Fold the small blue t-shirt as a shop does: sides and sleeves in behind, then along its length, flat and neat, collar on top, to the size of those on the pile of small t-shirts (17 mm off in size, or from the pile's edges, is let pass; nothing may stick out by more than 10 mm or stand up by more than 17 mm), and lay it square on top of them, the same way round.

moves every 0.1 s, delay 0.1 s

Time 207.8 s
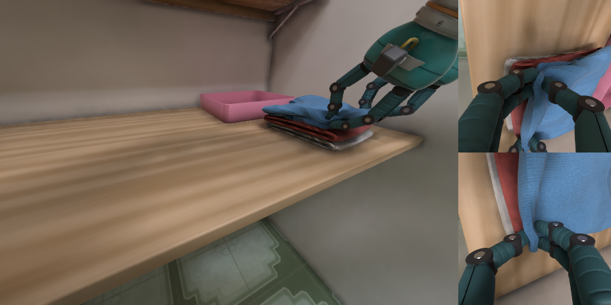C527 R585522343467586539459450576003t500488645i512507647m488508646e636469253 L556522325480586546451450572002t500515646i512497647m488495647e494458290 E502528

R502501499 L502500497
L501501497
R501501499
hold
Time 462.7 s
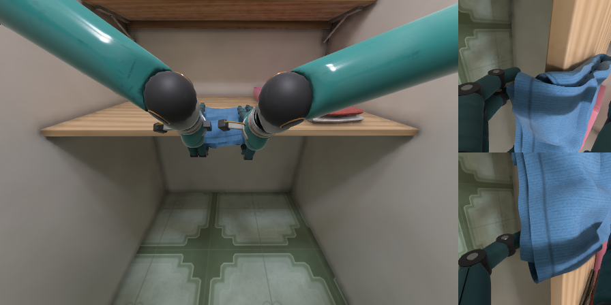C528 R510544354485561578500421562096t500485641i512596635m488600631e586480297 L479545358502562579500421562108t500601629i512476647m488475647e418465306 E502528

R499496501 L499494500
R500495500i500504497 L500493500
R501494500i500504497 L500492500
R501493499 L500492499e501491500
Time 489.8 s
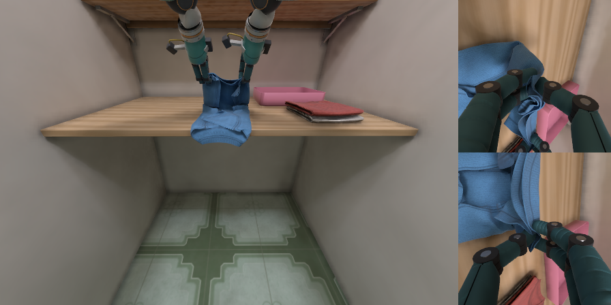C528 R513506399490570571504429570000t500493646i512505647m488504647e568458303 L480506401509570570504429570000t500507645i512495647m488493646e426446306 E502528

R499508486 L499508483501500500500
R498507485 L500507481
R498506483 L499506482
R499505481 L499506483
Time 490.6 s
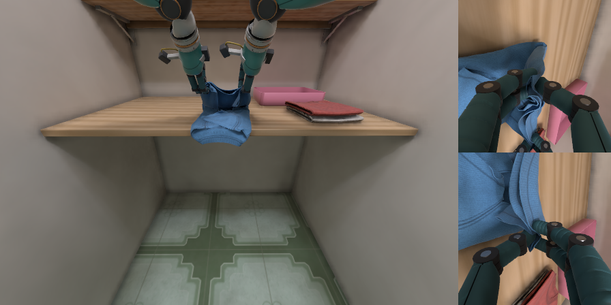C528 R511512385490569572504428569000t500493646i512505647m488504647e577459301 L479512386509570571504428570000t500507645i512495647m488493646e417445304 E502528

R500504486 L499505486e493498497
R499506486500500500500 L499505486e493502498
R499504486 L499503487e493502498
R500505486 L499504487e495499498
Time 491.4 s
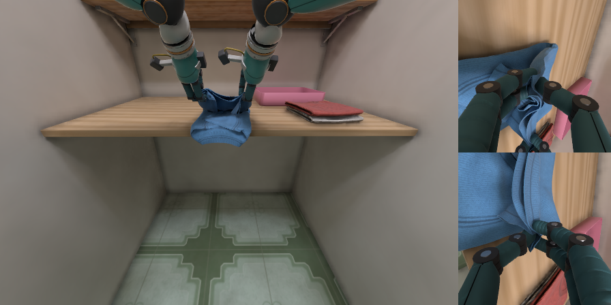C528 R511515373490568573504427569000t500493646i512505647m488504647e582459300 L478515374509569572504428569000t500507645i512495647m488493646e412445302 E502528

R499503489 L499502490501500500500
R499502490 L499501491
R499501491 L500501491
R499501492 L500501492
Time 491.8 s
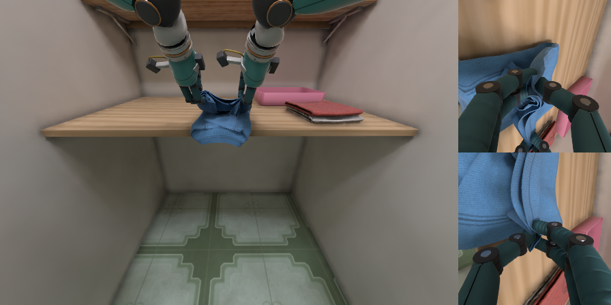C528 R511516368491568573504427568000t500493646i512505647m488504647e584460299 L477516369509568573504427568000t500507645i512495647m488493646e409445301 E502528

L500501495
hold
hold
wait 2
R500498498500502501500 L500499498
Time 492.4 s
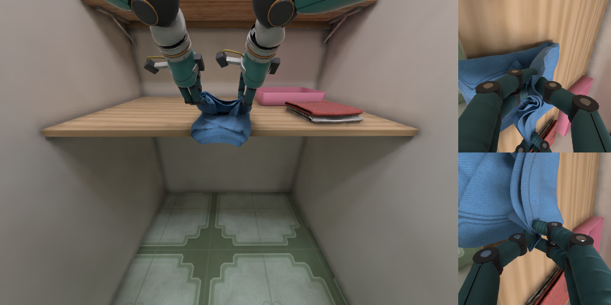C528 R510516367491568573504427568000t500493646i512505647m488504647e584460299 L477516368509568573504427568000t500507645i512495647m488493646e409445301 E502528

R500497496500503503500 L500498496
R498497495500504505500 L499498494
R498497495500505505500 L499498494501500500500
R498497494500506505500 L498499494
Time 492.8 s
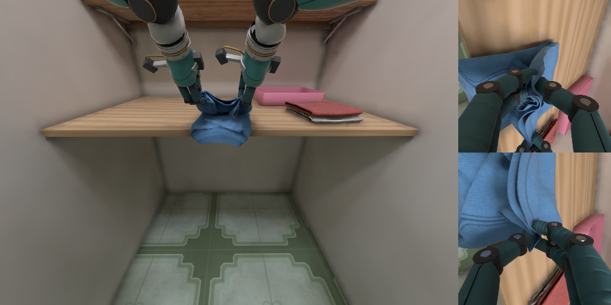C528 R510515365491567573510427568000t500493646i512505647m488504647e585461299 L477516367509568573504427568000t500507645i512495647m488493646e408445301 E502528

R499497493500506506500e501499500 L498500493e498497498
R499498493500506507500 L498500493501500500500e497496498
R500498493500506507500 L499499492
R500499492500506507500 L499500492
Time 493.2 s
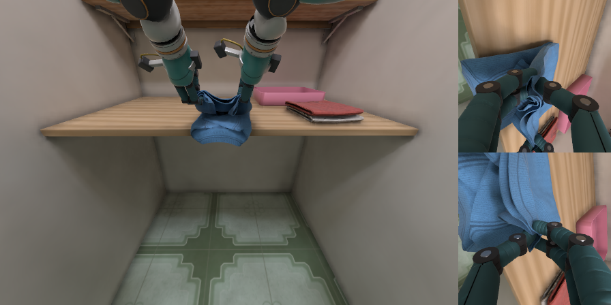C528 R510514363491566574522429566000t500493646i512505647m488504647e585461299 L477515364510567573504426567000t500507645i512495647m488493646e407444300 E502528

R500501491499506506500i500485493 L499500493
R500503491499505505500 L499502493
R500503492500504505500 L499504493
R500505493500504504500 L499505494
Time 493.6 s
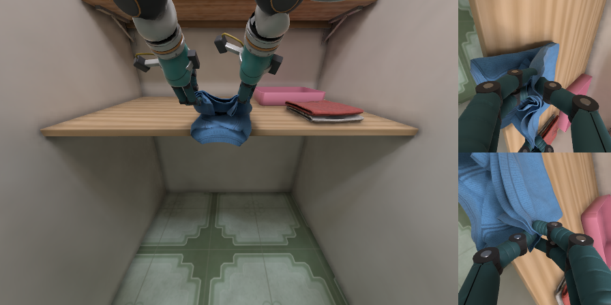C528 R509514359491566575535432564000t500493646i512505647m488504647e586463299 L476515360509567574504426567000t500507645i512495647m488493646e406444299 E502528

R500506495499503503500 L500505496
L500503498
R500501499500501501500
hold
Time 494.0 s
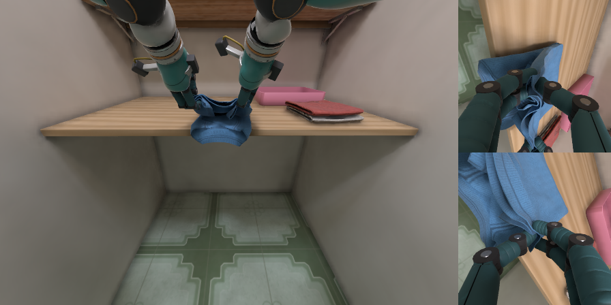C528 R509516357491566575541434563000t500493646i512505647m488504647e587466298 L476517359509567574504426567000t500507645i512495647m488493646e406445299 E502528

hold
hold
R501503498 L500503499
R501507496 L500506497
R502509496 L501508496
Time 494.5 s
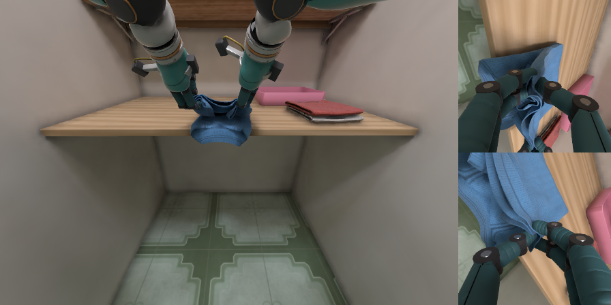C528 R509517356491566575541434563000t500493646i512505647m488504647e587467298 L476518358509567574504426567000t500507645i512495647m488493646e406446300 E502528

R502509497 L502509496
R502509498 L501510497
R501509499 L501509499e503504502
R500509499 L500509499e504503502
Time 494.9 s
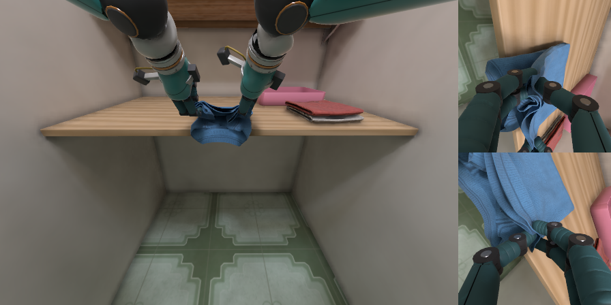C528 R510521355491566575541434563000t500493646i512505647m488504647e587469298 L476522357509567574504426567000t500507645i512495647m488493646e406448301 E502528

R501509499 L499510499
R501509499 L499509499
R501506500 L500506500
R501504499
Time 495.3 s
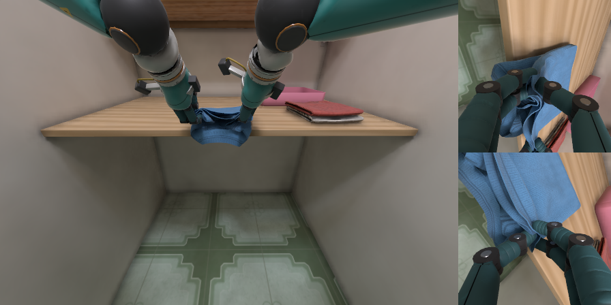C528 R511524354491566575541434563000t500493646i512505647m488504647e587471297 L476526356509567574504426567000t500507645i512495647m488493646e407450301 E502528

hold
R500500500
L500500500
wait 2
Lt500503500i500495500m500497501
Lt500508500
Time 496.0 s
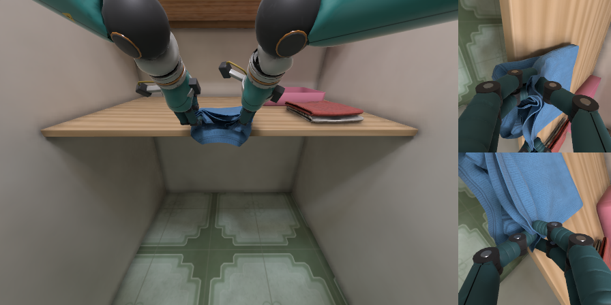C528 R511525354491566575541434563000t500493646i512505647m488504647e588472297 L476526357509567574504426567000t500507645i512495647m488493646e407451301 E502528

Lt500515504
Lt500515504
Lt500516503
Lt500516502
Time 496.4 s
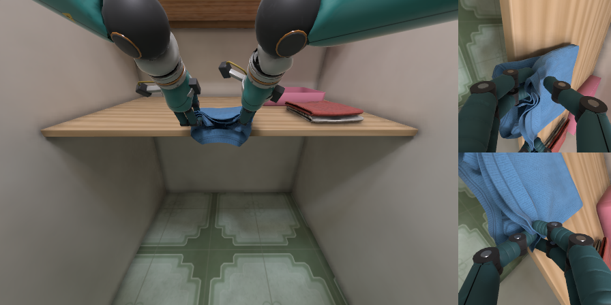C528 R511525354491566575541434563000t500493646i512505647m488504647e588472297 L476526357509567574504426567014t500522648i512491647m488491647e407451301 E502528

Lt500516502
Lt500516501
Lt500516500
Lt500516499
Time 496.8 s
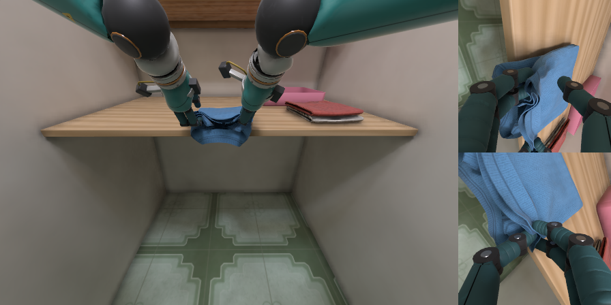C528 R511525354491566575541434563000t500493646i512505647m488504647e588472297 L476526357509567574504426567033t500540650i512490647m488491647e407451301 E502528

Lt500516498
Lt500516497
Rt500501498i500505500m500505500 Lt500516496
Rt500496500 Lt500516496
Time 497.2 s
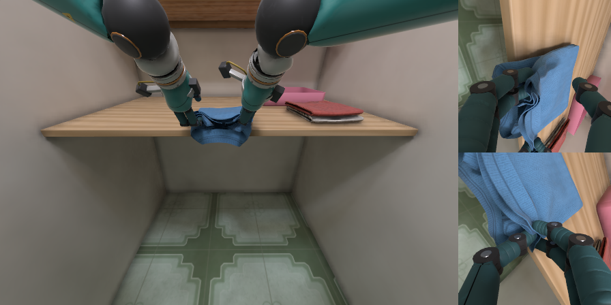C528 R511525354491566575541434563000t500493646i512506647m488504647e588472297 L476526357509567574504426567054t500562647i512490647m488491647e407451301 E502528

Ri500509502m500508502 Lt500515495
Rt500497500i500512504m500512504 Lt500512496
Ri500513504m500512504 Lt500509497
Ri500513503m500513503 Lt500507498
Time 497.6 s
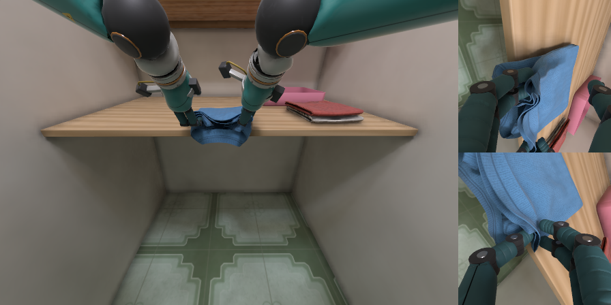C528 R511525354491566575541434563008t500490646i512516650m488514649e588472297 L476526357509567574504426567069t500576643i512490647m488491647e407451301 E502528

Ri500513502m500513502 Lt500506498
Ri500513502m500513502 Lt500506497
Ri500513501m500513501 Lt500506497
Ri500513501m500513501 Lt500506497
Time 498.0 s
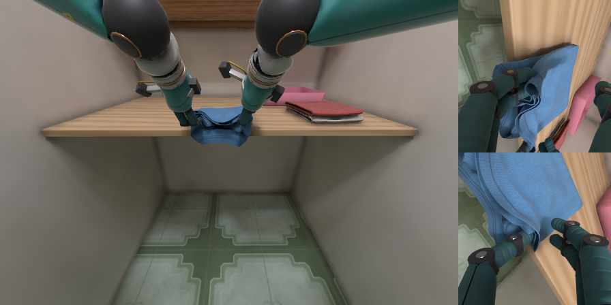C528 R511525354491566575541434563023t500490645i512531653m488529652e588472297 L476526357509567574504426567077t500584640i512490647m488491647e407451301 E502528

Ri500513500m500513500
Ri500513499m500513500 Lt500504498
Ri500513499m500513499 Lt500504498
Ri500513498m500513499 Lt500504498
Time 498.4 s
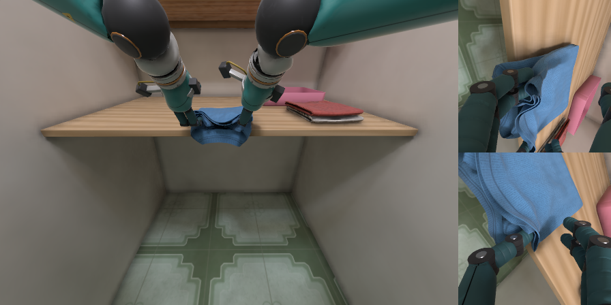C528 R511525354491566575541434563039t500489645i512546653m488544653e588472297 L476526357509567574504426567083t500590637i512490647m488491647e407451301 E502528

R500500498500499499500i500513498m500513498e500496501 L500500498t500505497
R500500495500498498500i500513497m500513497e499495501 L500500496t500506496
R500500493501498498500i500513497m500513497 L500501494t500506495
R500501492501498498500i500513496m500513496 L500501492501500500500t500505496
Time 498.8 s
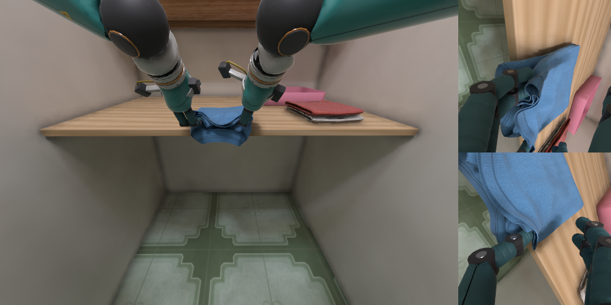C528 R511525352491566575538433563056t500489645i512563650m488561650e588470297 L476526355509567574504426567090t500597632i512490647m488491647e407451301 E502528

R500502491501498497500i500513496m500513496 L500502490
R500501490501497497500i500513495m500513495 L500502490
R500502489501497497500i500513495m500513495 L500502489501500500500t500499500
R501503488501497496500i500512494m500512494 L501502488t500499501
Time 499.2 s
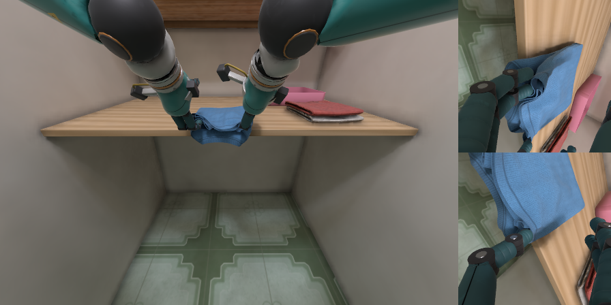C528 R511526349491565576534431564069t500489645i512576646m488574646e588471297 L476527351509566574504425566093t500600630i512490647m488491647e406452301 E502528

R500502488501495494500i500512493m500512494 L501502488501499500500e502501501
R500502488502493493500i500512493m500512493 L501502489e506499502
R500503489503493492500i500512492m500511493 L502503488501499500500e504503502
R500505489502493492500i500510493m500508495 L502504488e503505502
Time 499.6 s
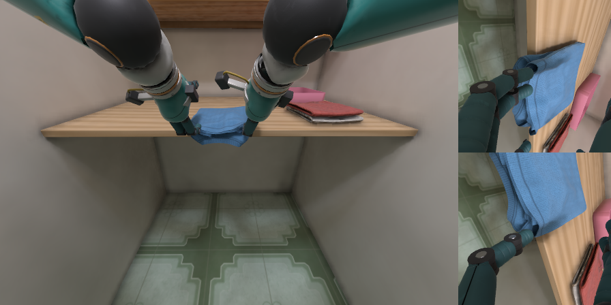C528 R511527343491564576522426564083t500490645i512591638m488588639e588470297 L477528346509565575503424565092t500599631i512490647m488491647e407453301 E502528

R498503491502493493500t500501499i500507494m500506496 L502503490500499500500
R498504491502494493500t500502498 L502504491500499501500
R498503492502495494500t500503498m500503498 L501504491
R499503492501496495500t500503498 L501504492501499500500
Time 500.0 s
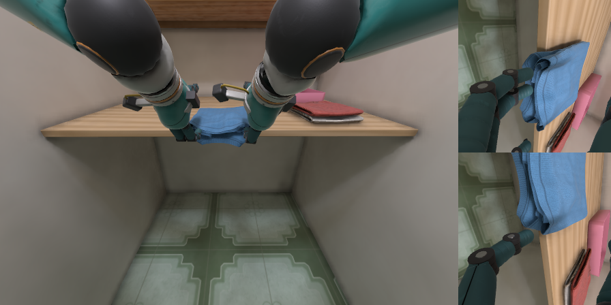C528 R510529339490562578507423563089t500491644i512599632m488595634e587470298 L477530342507565576503424565092t500599631i512490647m488491647e409455302 E502528

R499501495i500501500m500502499 L500502495
R500500499500499499500m500502499
Rt500501499m500502499
Rm500503498
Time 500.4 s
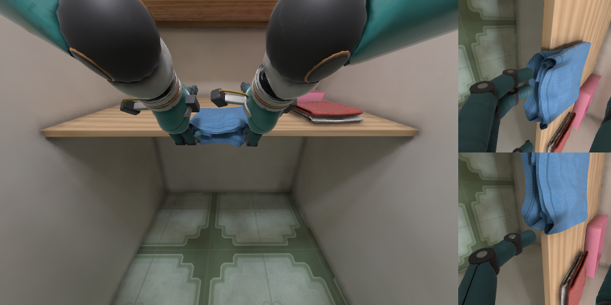C528 R510529338490562578502422563089t500493643i512601631m488598633e587470298 L477530340507564577502423564092t500599631i512490647m488491647e409456303 E502528

Rm500502499 Li500495499m500495499
hold
Li500495499m500495499
Li500493500m500493500
Rm500501499 Li500492501m500492501
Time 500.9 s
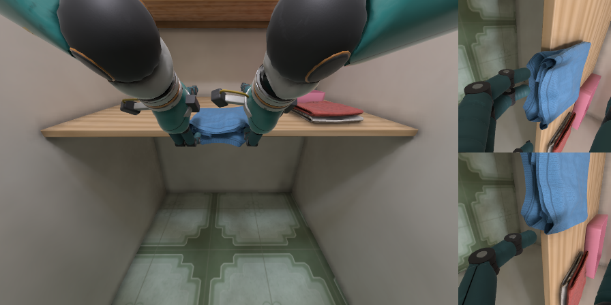C528 R510529338490562578502422563090t500494642i512600631m488601631e587470298 L477530340507564576502423564096t500599631i512486646m488487646e409456303 E502528

Li500492501m500492501
Li500493501m500493501
Rm500499500
Lt500501499i500497500m500497500
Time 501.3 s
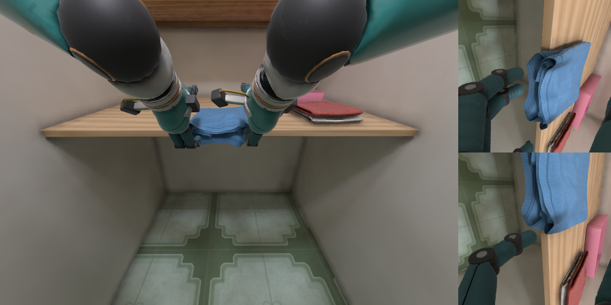C528 R510529338490562578502422563090t500494642i512600631m488601630e587470298 L477530340507564576502423564104t500599631i512478647m488478647e409456303 E502528

hold
hold
Rt500493500
hold
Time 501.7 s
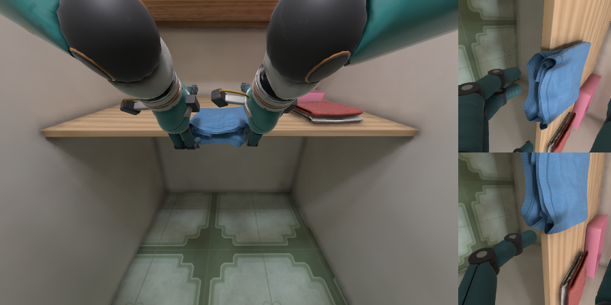C528 R510529338490562578502422563089t500494642i512600631m488600631e587470298 L477530340507564576502423564108t500600630i512475647m488476647e409456303 E502528

Rt500493500
Rt500492500
Rt500492500
hold
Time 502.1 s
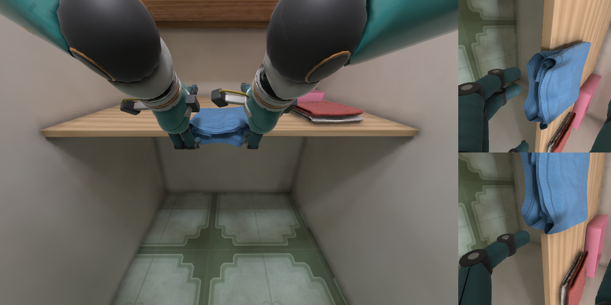C528 R510529338490562578502422563099t500484642i512600631m488600631e587470298 L477530340507564576502423564108t500600630i512475647m488476647e409456303 E502528

Rt500497500
hold
Rt500501499
Rt500501498
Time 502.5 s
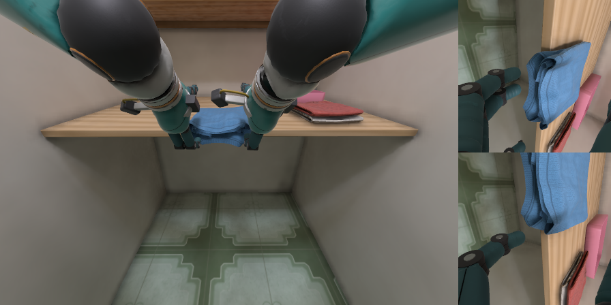C528 R510529338490562578502422563102t500481640i512600631m488600631e587470298 L477530340507564576502423564108t500600630i512475647m488476647e409456303 E502528

hold
Rt500501498
R500501500
R500503501t500501499e499499501 L501502501
R499506502t500502498e499501501 L501504502
R499508502500499501500e499503500 L501505502
R499509501t500501499 L500504502
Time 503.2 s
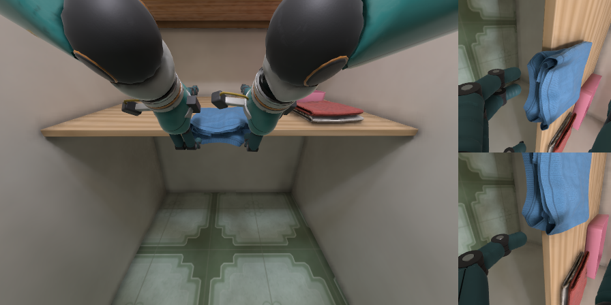C528 R510530338490562578502422563101t500482638i512600631m488600631e586470298 L478531340507564576502423564108t500600630i512475647m488475647e409457303 E502528

R500510502500499501500t500501498 L500506501500499501500
R499510502 L500507501501499501500
R499511503500499501500t500501500 L501508502
R499511504500498501500t500500501 L501508504
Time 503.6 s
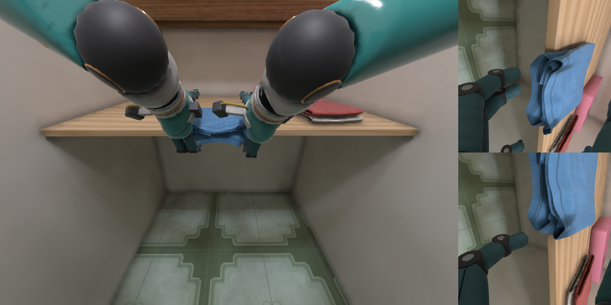C528 R509534339488562578503422563099t500484636i512600631m488600631e587473298 L478533341505564577502423564108t500600630i512475647m488475647e411459303 E502528

R500512504 L501509504e504505501
R500512504t500500499 L501510504e505506501
R499513505500500501500t500500499 L501511505e504508501
R500514506t500499501 L500513505e504509501
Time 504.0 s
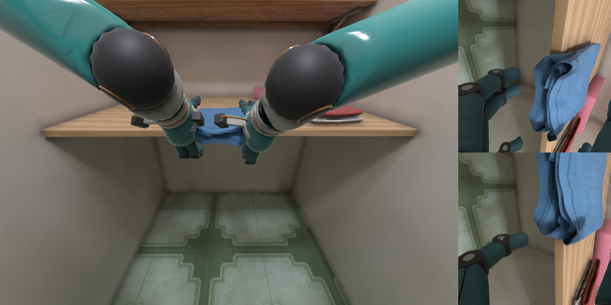C528 R509540341486562577502422563099t500484637i512600631m488600631e586476297 L478538343505563577502423563108t500600630i512475647m488475647e412461304 E502528

R500512507 L500513506e503508501
R500511507t500499502 L499512506e503506501
R500507505t500501500 L499507504e501504500
R500502502t500501499
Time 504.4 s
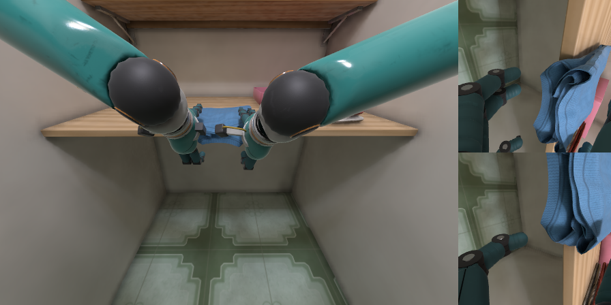C528 R509545344486562577503422563100t500483638i512600631m488600631e586479297 L478543345505564577502423563108t500600630i512475647m488475647e413465304 E502528

Rt500500499
Rt500499501 L500501500
Rt500500499
R500501502 L500500502
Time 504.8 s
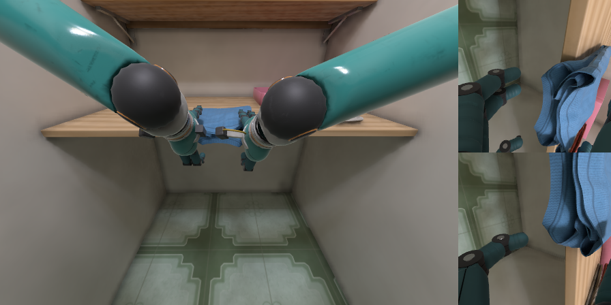C528 R509546344486562577503422563099t500484637i512600631m488600631e586479297 L478544345505563577502423563108t500600630i512475647m488475647e413465304 E502528

R501502505t500500499 L500500504
R500503507t500499502 L500501506
R500504509t500499502 L499501508
R499504510t500501500 L499501509
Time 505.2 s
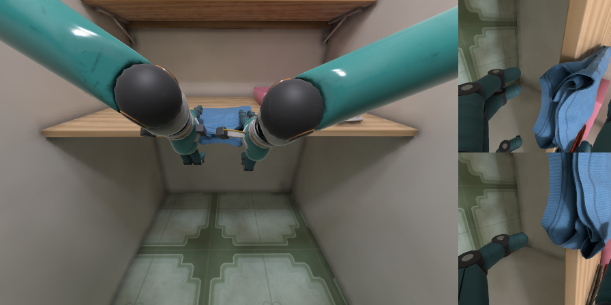C528 R509547347486562577503422563100t500483638i512600631m488600631e585480297 L478544347505563577502423563108t500600630i512475647m488475647e413465304 E502528

R499502511t500501499 L500500510
R499501513 L500500511
R500500514t500499500e497496503 L500501512
R500499514t500500499e497495503 L501501512e504498502
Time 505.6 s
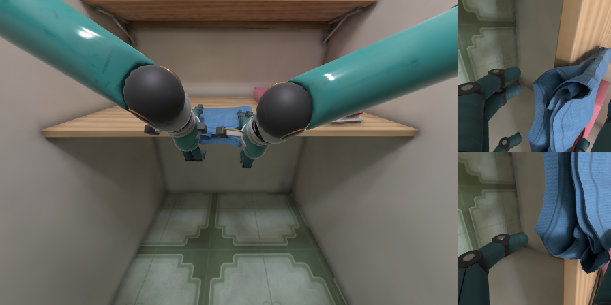C528 R509548352486562577503422563099t500484637i512600631m488600631e584480297 L478544352505563577502423563108t500600630i512475647m488475647e413465304 E502528

R499498514e497496502 L501500513501500500500e505497502
R499498512t500501500 L502498512
R499501509t500499502 L501500509
R499501505t500499502 L500500505
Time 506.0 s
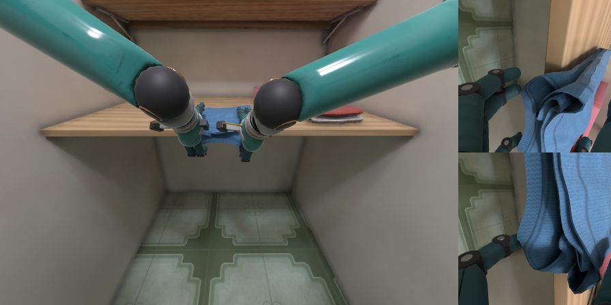C528 R509547357486562577503422563099t500484636i512600631m488600631e583478298 L479544357505563578502422563108t500600630i512475647m488475647e415464305 E502528

Rt500500499
Rt500501499
Rt500500499
Rt500499502 L500500500
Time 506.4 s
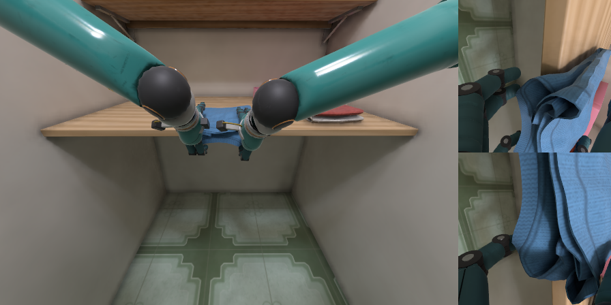C528 R509547358486562577503422563099t500484637i512600631m488600631e582479298 L479544358505563578502422563108t500600630i512475647m488475647e415464305 E502528

R500499501 L500498501
R500498501t500501500 L500497502
R500496501t500501499 L500496503
R500496501t500500499 L500497503
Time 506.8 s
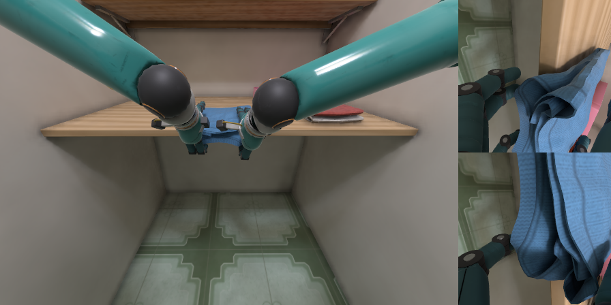C528 R509547359486562577503422563100t500483639i512600631m488600631e582478298 L479543359505563578502422563108t500600630i512475647m488475647e415464305 E502528

R500496501 L500496502
R500496500t500500499 L500495501
R500495500 L500495499
R501494500t500501500 L500494497
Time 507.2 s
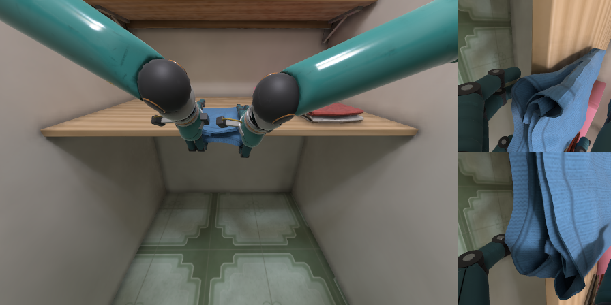C528 R508545359486562577503422563099t500484637i512600631m488600631e583477298 L478541360505563578502422563108t500600630i512475647m488475647e414462305 E502528

R501494499t500499501 L500494496
R501494499 L500494497
R500493498t500500499 L500495497
R500493497t500501499 L500495496
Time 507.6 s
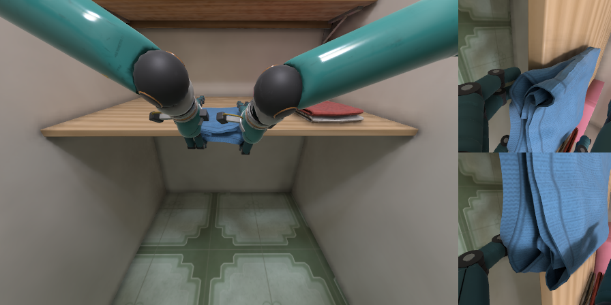C528 R509542359486562577503422563100t500483638i512600631m488600631e584475298 L479539358506563578502422563108t500600630i512475647m488475647e413461305 E502528

R499494496t500501500e500493501 L500495495
R499494496t500499502 L500495495
R499493495 L500494495
R500493495t500500499 L500494496
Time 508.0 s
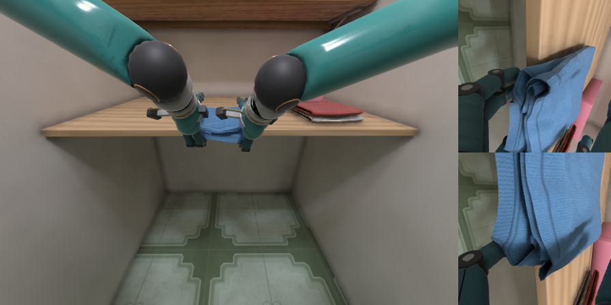C528 R508539357486562577503422563100t500483638i512600631m488600631e584473298 L478537356506563578502422563108t500600630i512475647m488475647e413460304 E502528

R501493496 L500494497e501492500
R501494498t500500499 L500494499e501492500
R501494499t500499501 L500493500
R500494499 L500494500
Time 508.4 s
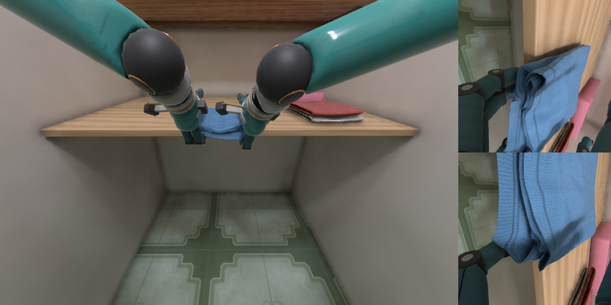C528 R509537355486562577503422563099t500484637i512600631m488600631e585472298 L479534355506563578502422563108t500600630i512475647m488475647e413457304 E502528

R500495500t500501499 L500495500
R500496501t500501499 L499497500
R500496501 L499497501
R499496502t500500501 L500497502
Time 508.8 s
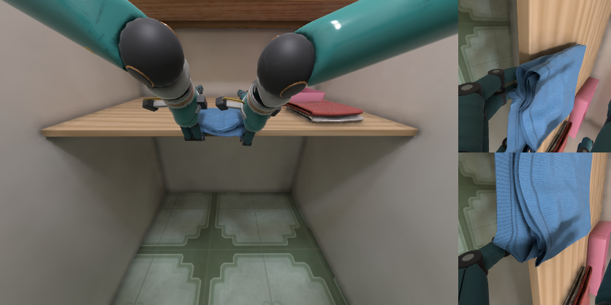C528 R509535355486562577503422563099t500484637i512600631m488600631e585470298 L478532355505563578502422563108t500600630i512475647m488475647e412456304 E502528

R499497502t500501499 L501497502
R500497502t500501499 L501498503
R500498503t500500499 L500499503
R500499503t500499501 L500499503
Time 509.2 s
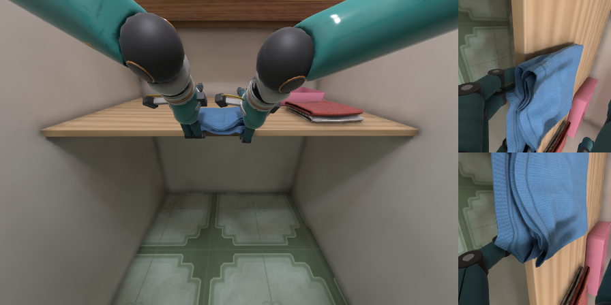C528 R509533356486562577503422563099t500484637i512600631m488600631e585470298 L478531356505563578502422563108t500600630i512475647m488475647e412455304 E502528

R500499502t500499502
Rt500501500 L500500501
R500500500t500501500
Rt500499500
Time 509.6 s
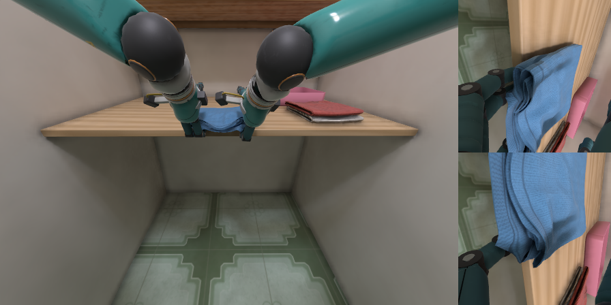C528 R509533357486562577503422563099t500484638i512600631m488600631e585469298 L478530357505563578502422563108t500600630i512475647m488475647e412455304 E502528

Rt500499501
Rt500500499
Rt500501499
Rt500500499 Lt500483512
Rt500499501 Lt500485511
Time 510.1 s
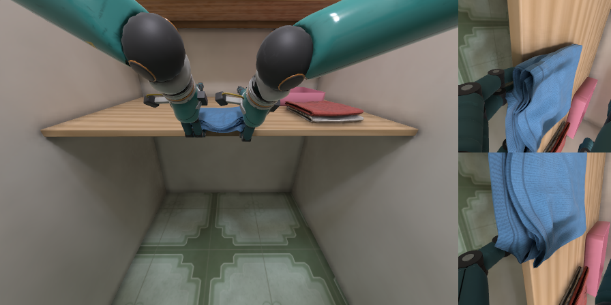C528 R509533357486562577503422563099t500484637i512600631m488600631e585469298 L478531357505563578502422563108t500600630i512475647m488475647e412455304 E502528

Lt500484511
Rt500501500 Lt500483509
Rt500501499 Lt500480509
Rt500501500 Lt500480508
